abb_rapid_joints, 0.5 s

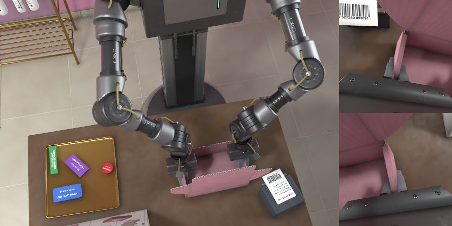R joints 74 15 -120 84 -46 -33 -25, 563 -138 828, 39 -1 -92, 1 -100 1, 9. L joints 70 12 -112 82 -50 -39 -24, 562 97 834, 42 0 -91, 1 -100 0, 9. Torso joints 866. Base. Camera 1062 -228 2391, -45 5 -89, 19 98 -4
T_ROB_R: MoveAbsJ [73.8,14.7,-119.8,83.7,-45.6,-33.3,-24.9], vmax, fine, tool0;
T_ROB_R: g_MoveTo 9.0;
T_ROB_L: MoveAbsJ [70.1,11.8,-112.4,82.2,-50.4,-39.2,-24.5], vmax, fine, tool0;
T_ROB_L: g_MoveTo 9.0;
Set_torso [866.0];
Set_base [0.0,0.0,0.0];

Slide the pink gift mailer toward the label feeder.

T_ROB_R: MoveAbsJ [73.4,14.5,-119.9,82.7,-45.1,-33.0,-25.5], vmax, fine, tool0;
T_ROB_R: g_MoveTo 22.9;
T_ROB_L: MoveAbsJ [69.8,11.7,-112.6,81.3,-49.5,-38.7,-25.4], vmax, fine, tool0;
T_ROB_L: g_MoveTo 23.0;
Set_base [-0.1,0.0,0.0];
